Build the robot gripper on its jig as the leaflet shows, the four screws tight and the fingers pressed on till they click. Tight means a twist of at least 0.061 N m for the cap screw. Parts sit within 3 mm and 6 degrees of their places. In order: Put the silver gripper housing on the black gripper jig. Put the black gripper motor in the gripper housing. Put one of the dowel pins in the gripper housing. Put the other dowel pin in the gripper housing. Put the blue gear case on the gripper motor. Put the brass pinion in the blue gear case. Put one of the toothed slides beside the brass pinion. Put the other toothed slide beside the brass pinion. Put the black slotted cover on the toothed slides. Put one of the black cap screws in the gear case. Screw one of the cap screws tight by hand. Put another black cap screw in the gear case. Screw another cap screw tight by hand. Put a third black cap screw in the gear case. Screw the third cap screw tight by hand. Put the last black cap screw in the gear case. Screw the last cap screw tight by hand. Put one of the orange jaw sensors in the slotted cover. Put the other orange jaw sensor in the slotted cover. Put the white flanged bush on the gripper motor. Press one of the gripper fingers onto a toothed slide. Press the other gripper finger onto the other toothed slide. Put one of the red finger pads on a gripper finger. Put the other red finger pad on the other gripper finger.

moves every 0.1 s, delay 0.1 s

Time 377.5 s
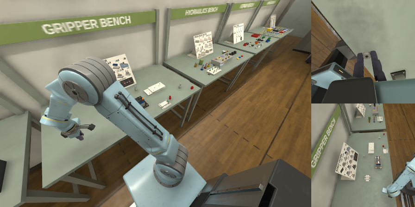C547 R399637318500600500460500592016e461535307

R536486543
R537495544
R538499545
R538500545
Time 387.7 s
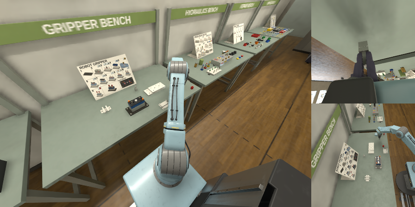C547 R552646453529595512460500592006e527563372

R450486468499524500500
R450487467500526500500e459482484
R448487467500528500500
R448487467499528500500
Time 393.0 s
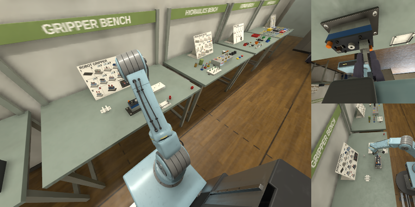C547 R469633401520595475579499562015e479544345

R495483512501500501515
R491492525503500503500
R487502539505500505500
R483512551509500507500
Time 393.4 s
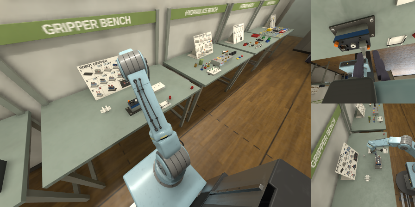C547 R466627410517596478579500562027e480545347

R482516556512500509500
R481519558513500511500
R481523558513500511500
R483525553512500509500
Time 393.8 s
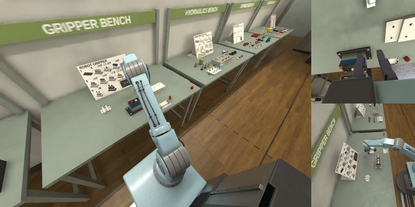C547 R458635434504600494578500562030e480559359

R484527545510500508500
R490525530507500505500
R495520516504501503500
R497511505
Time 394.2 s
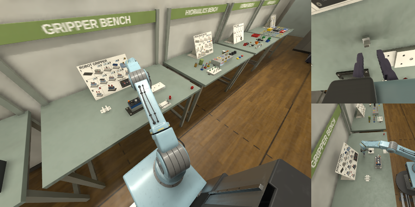C547 R453645450495600506578500562030e480576370

R499504502
hold
hold
hold
hold
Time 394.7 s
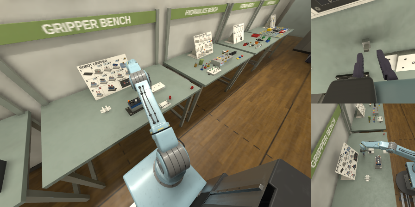C547 R452647451494600507579500562030e480578371

hold
R500505500500499500500
R500510500
R499516501
R499519501
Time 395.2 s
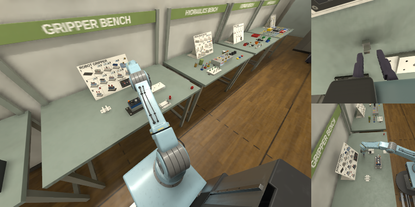C547 R452650451494600507578500562030e480579371

R499517501
R500512501
R500507501
R501504502
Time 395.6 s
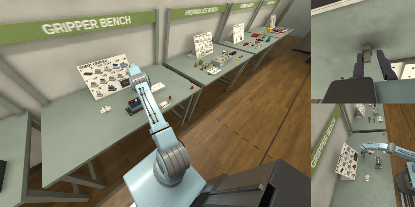C547 R452657451494600507578500562030e480583372

hold
hold
R500500500500500500470
hold
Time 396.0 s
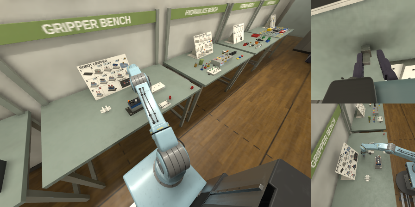C547 R452657452494600507578500562029e480584373

hold
hold
hold
hold
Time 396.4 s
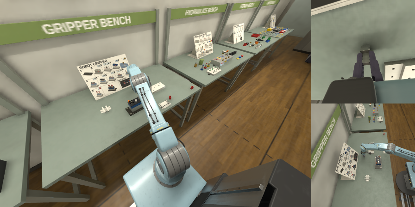C547 R452657452494600507578500562013e480584373

hold
hold
R500492498500498500500
R500483494500495500500
R501474481501487500500
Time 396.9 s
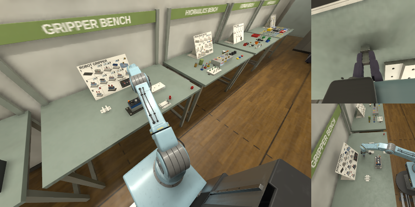C547 R452656451494600507577500563012e480583372

R502472468500478500500e504450477
R504471457500469500500
R504474452500463500500
R504477451500460500500
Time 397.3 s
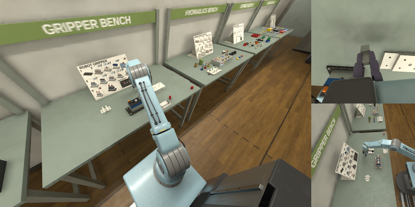C547 R453645439492600505554500584012e483563364

R504479451499459500500
R504481452499459499500
R504481450500458500500
R505482448500461500500
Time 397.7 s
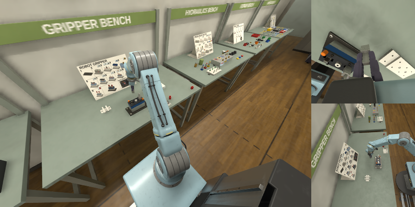C547 R455635417490600499495500600012e491545352

R506483448499464500500
R504487454499472500500
R504494464499481500500
R502503478499490500500
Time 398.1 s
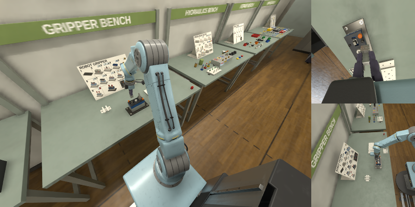C547 R456628396491599494445500584012e499533340

R501509490
R500507498
R500502500
hold
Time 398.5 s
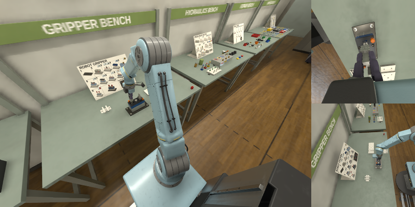C547 R457630389492599492438501579012e500531338

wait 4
R500501500
R500502500
R500503501
R500503501
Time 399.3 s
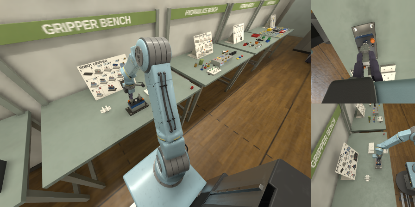C547 R457631390492599492438501579012e500531338

R500503500
R500503500
R500503500
R500503500
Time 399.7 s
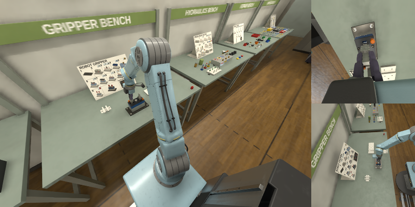C547 R457632390492599493438501579012e499532339

R500503500
R500505500
R500505500501501500500
R500504500
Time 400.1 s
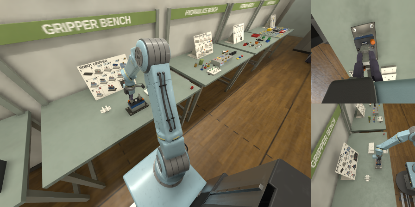C547 R457633390492599492438501579012e499533340

R500503500
R500504500
R500504500
R500503500
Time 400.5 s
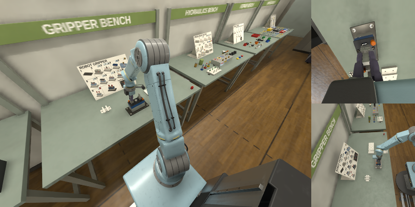C547 R457635390492599493439500579012e499533340

R500503500
R500504500
R500504500
hold
hold
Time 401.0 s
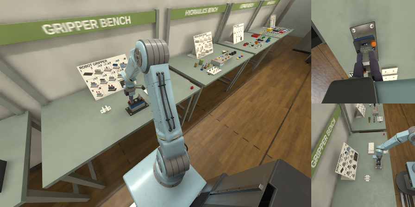C547 R457636390492599494439500579012e498533341

R500502500
R500501500499499500514
R500501500500499500508
R500501500500500500500
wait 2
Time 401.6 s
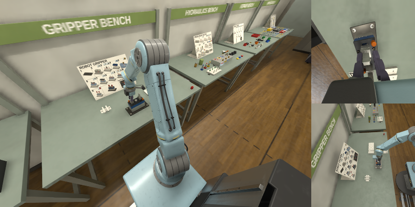C547 R457636390492599493439500579021e499533341

hold
R500500500
R501498500
R501490500
R502482500
R504479502
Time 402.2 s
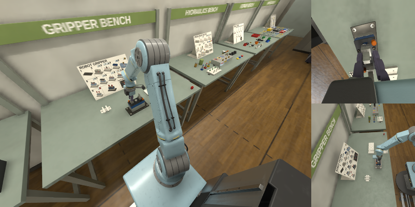C547 R457634390492599493439501579021e499533340

R508480504500500500511
R520485510500501499500
R533492517501501498500
R545498523501501497500
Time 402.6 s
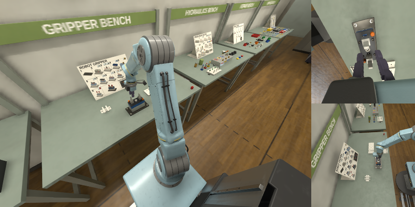C547 R462626392493599493439501579031e503530337

R552501525501502497500
R554503526502502497500
R555504527502502496500
R555505528502503495500
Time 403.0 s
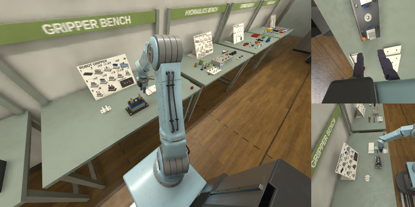C547 R483626402497600496441501581032e510530340

R555505528502503495500
R554505527503503495500
R555505526503503495500
R554505526503503495500e513511514
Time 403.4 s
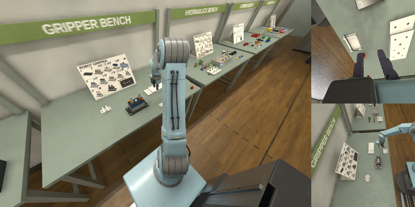C547 R508628415504600499445503583032e517534345

R555504527503503495500e513513515
R554504527503503495500
R555505527504503495500
R555505527504503495500
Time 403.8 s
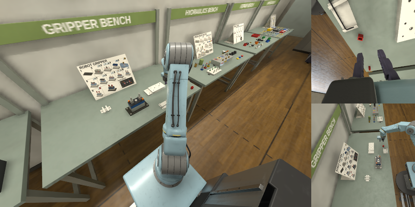C547 R532630426511599502449503586032e524540352

R555505527503503495500
R555505527503502495500
R554505527503502495500
R555505527504503495500
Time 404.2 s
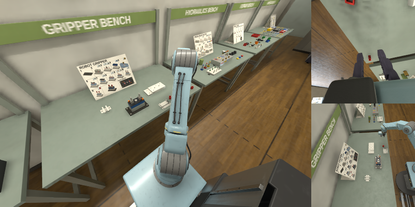C547 R556632438518598506453503588032e533549360

R554508527503503496500
R553515526503502496500
R548524524503501497500
R537533519503501497500
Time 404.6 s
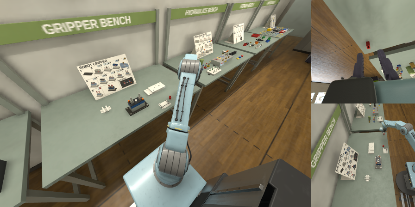C547 R580636449525596510457502590032e544564369

R526538514502501497500
R513533508
R505524503501501499500
R501512500
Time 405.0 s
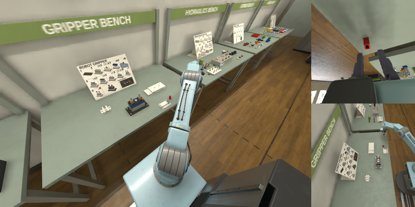C547 R592651455528595511458501591032e550580375

hold
R499500500
hold
hold
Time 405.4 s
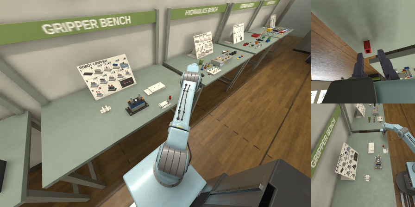C547 R592654455529595512459501591032e550581375

hold
hold
R503505502
R506511504
R506515504500501501500
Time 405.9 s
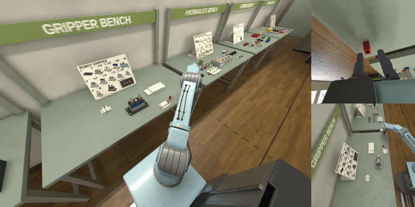C547 R593656456529595512459501591032e551582376

R505514503
R502509502
R500504502
R499501502
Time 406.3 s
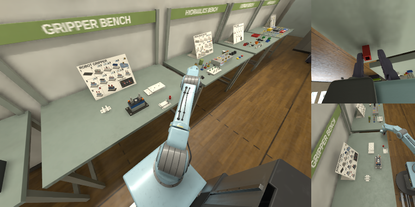C547 R595660457528595512460500591032e552589377

R500501501
hold
R500500500500500500468
hold
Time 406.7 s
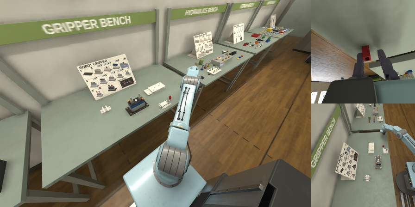C547 R595661457528595512459500591032e552590377

hold
hold
hold
hold
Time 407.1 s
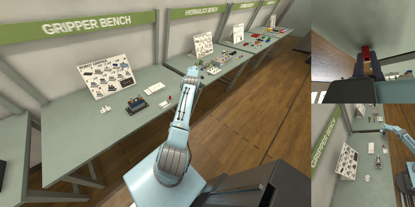C547 R595661457528595512459500591015e552590377

hold
hold
R498491499
R493483497500502500500
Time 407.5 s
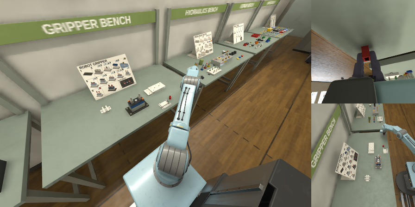C547 R594661457528595512460500591014e552590377

R480476491500505500500
R466475484500508500500
R455475479500511500500
R450479477499513500500
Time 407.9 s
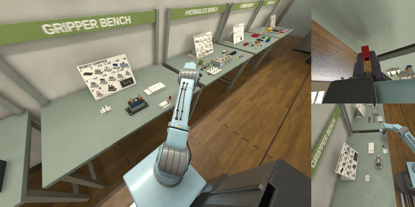C547 R584650453529595510468500595014e546576375

R447482475499515500500
R447484475499517500500
R446485475499518500500
R446486475499519500500
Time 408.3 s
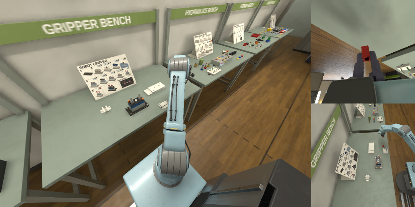C547 R561642442531595503491500600014e530560369

R446485475500520500500
R445485475500521500500
R445485475499520500500e462485485
R445485475499520500500
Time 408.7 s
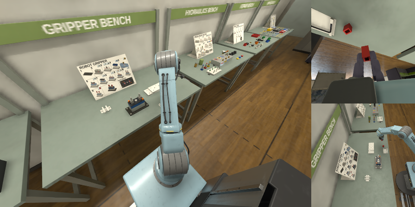C547 R537636431530595494520500598014e514550362

R444485475499521500500
R446485475499520500500
R445485475499519500500
R445484475499519500500
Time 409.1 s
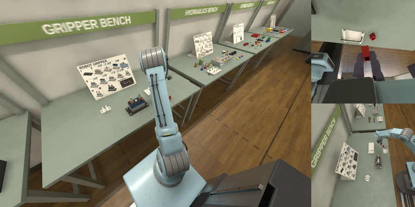C547 R514629420527595485548500588014e500544355

R444485475499518500500
R445486476500516500500
R444487476500515500500
R446488476499513500500
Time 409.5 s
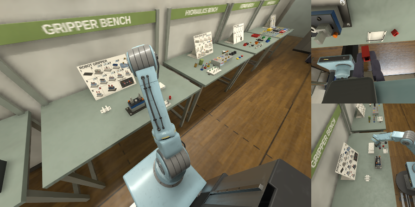C547 R490623409523595479569499572014e490540347

R453493479499510500500
R463498484500507500500
R477505490500504500500
R489510495
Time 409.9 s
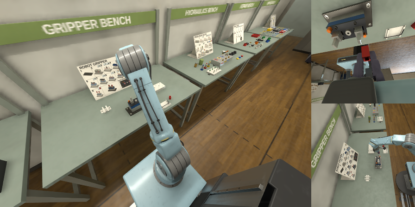C547 R471620401520595476578499562014e482539341

R497508499
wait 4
R500500500
hold
hold
R500501500
R500503500
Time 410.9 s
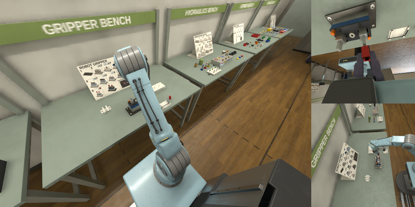C547 R470623400520595476579499562014e481540341

R499504500
R499503500
R499503500
R500503500
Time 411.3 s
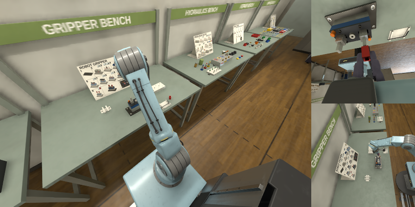C547 R469624400520595476579499562014e480540341

R500503500
R500503500
R500503500
R500504500
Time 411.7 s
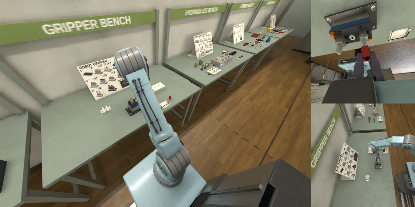C547 R469626400520595476579499562014e480541342

R500505500
R500506500
R500506500
R500506500
